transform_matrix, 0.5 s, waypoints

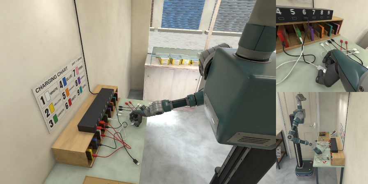R 386 -351 2, 39 34 -86, 65 -76 0, 15, tips 18 26 105, 17 69 108, 6 43 75, -10 40 66, -21 39 59. Base. Camera 285 386 731, 8 -84 -54, -99 -12 3
matrix: 0.652 0.652 0.386 0.386 0.558 -0.758 0.338 -0.351 0.513 -0.005 -0.858 0.002; gripper: 0.015; thumb: 0.018 0.026 0.105; index: 0.017 0.069 0.108; middle: 0.006 0.043 0.075; ring: -0.010 0.040 0.066; little: -0.021 0.039 0.059
base: 0.000 0.000 0.000

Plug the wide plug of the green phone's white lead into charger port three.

matrix: 0.698 0.582 0.417 0.383 0.500 -0.813 0.299 -0.345 0.514 0.000 -0.858 -0.004; gripper: 0.017; thumb: 0.017 0.025 0.107
